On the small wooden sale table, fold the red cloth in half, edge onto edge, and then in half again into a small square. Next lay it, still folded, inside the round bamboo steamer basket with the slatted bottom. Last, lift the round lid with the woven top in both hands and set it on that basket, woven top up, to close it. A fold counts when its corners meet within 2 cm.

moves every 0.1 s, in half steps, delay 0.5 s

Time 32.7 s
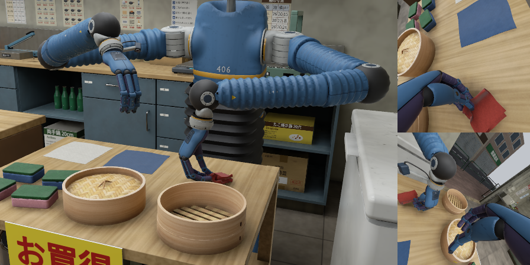C517 R453564518505600492551491415040t514514644i523569642m506569642r490569637e365544635 L510612518548586514583450525000t515465644i522450642m506450642r490455638e625545538

hold
hold
hold
Lt501494500i500504499m500502500r500499500
Lt501500500i500501500m501500500r500495500
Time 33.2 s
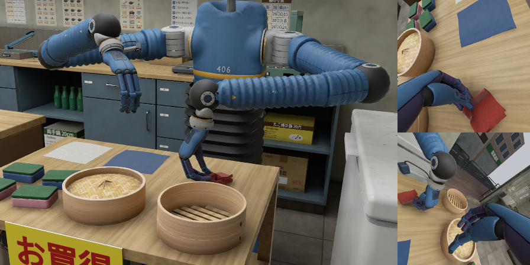C517 R453564518504600492551491415040t514514644i523569642m506569642r490569637e365544635 L510612518548587514583450525000t515465644i522450642m506450642r490455638e625545538

L499498502t500506500i500496500m500497500r500491500
Lt500506500m500496500r500492500
Lt500505500i500496500
Lt500502500m500499500
Lt500504501i500497501m500497500r500497500
Lt500503500
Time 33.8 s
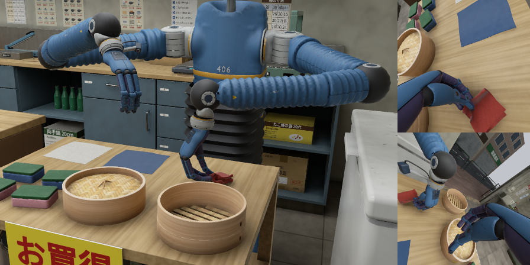C517 R453564518504600492551491415040t514514644i523569642m506569642r490569637e365544635 L510612517548587514583450525001t515466644i523450642m506449642r490452637e625545538

Li500498500m500498500
L500496500t500502500i500498500m500498500r500498500
L492494499498500504500t500502500i500498500r500498500
L484492497498500506500
L482488497495500511500t500503500i500498500m500498500r500498500
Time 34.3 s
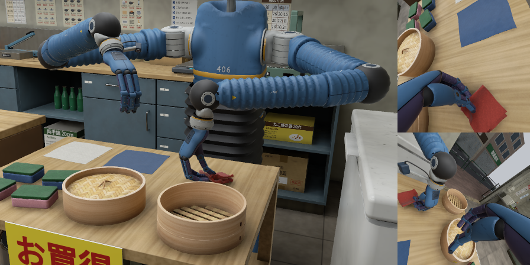C517 R453564518504600492551491415040t514514644i523569642m506569642r490569637e365544635 L510612518548587514583450525011t515472644i523445642m506445642r490445637e625545538

L485484495495500517500t500502500
L494480498494500524500t500502500i500498500m500498500r500498500
L504476502492500529500
L509474504490500533500t500502500i500499500m500499500r500499500e563514521
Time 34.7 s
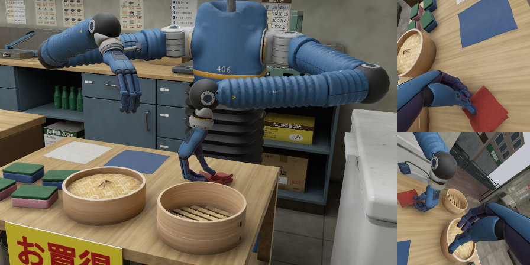C517 R453564518504600492551491415040t514514644i523569642m506569642r490569637e365544635 L508612517546588514584452525018t515475644i523442642m506442642r489441637e624546538

L509474504490500533500r500499500e560514522
L507484503495500522500t500501500
L504494502
L499496502499500502500
